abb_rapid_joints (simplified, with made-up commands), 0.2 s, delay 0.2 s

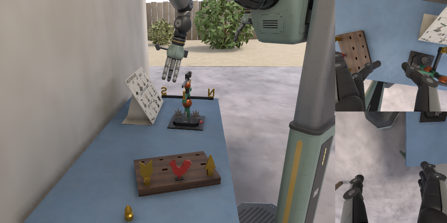R joints 133 62 -130 115 -81 17 97, 459 -371 453, 0 0 -100, 76 65 0, 126, tips 0 -75 145, 23 74 147, 0 74 147, -23 74 147. L joints 119 47 -135 133 -70 -13 -55, 419 304 340, 16 21 -96, 72 -69 -3, 47, tips 0 34 145, 23 -103 129, 0 -31 147, -23 -103 129. Torso joints 904. Base. Camera -440 1050 609, 71 -60 -36, -65 -76 -2
T_ROB_R: MoveAbsJ [133.4,61.7,-130.1,114.6,-81.5,16.9,97.0], v10, fine, tool0;
T_ROB_R: g_MoveTo 126.1;
T_ROB_R: Set_thumb [0.0,-75.3,145.1];
T_ROB_R: Set_index [23.0,73.7,146.7];
T_ROB_R: Set_middle [0.0,73.7,146.7];
T_ROB_R: Set_ring [-23.0,73.7,146.7];
T_ROB_L: MoveAbsJ [118.8,47.3,-135.0,133.2,-70.4,-12.6,-54.9], v10, fine, tool0;
T_ROB_L: g_MoveTo 47.5;
T_ROB_L: Set_thumb [0.0,33.8,144.6];
T_ROB_L: Set_index [23.0,-102.6,129.3];
T_ROB_L: Set_middle [0.0,-31.4,146.5];
T_ROB_L: Set_ring [-23.0,-102.6,129.1];
Set_torso [904.4];
Set_base [0.0,0.0,0.0];

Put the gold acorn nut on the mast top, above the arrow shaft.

T_ROB_R: MoveAbsJ [133.5,61.6,-130.1,114.6,-81.6,17.0,97.1], v10, fine, tool0;
T_ROB_R: Set_middle [0.0,73.6,146.8];
T_ROB_R: Set_ring [-23.0,73.6,146.8];
T_ROB_L: MoveAbsJ [114.2,67.5,-134.1,131.9,-73.2,-16.9,-70.7], v500, fine, tool0;
T_ROB_L: g_MoveTo 47.2;
T_ROB_L: Set_thumb [0.0,34.2,144.6];
T_ROB_L: Set_index [23.0,-102.4,129.6];
T_ROB_L: Set_middle [0.0,-30.9,146.4];
T_ROB_L: Set_ring [-23.0,-102.9,129.5];
Set_torso [903.6];
Set_base [0.1,0.0,0.0];
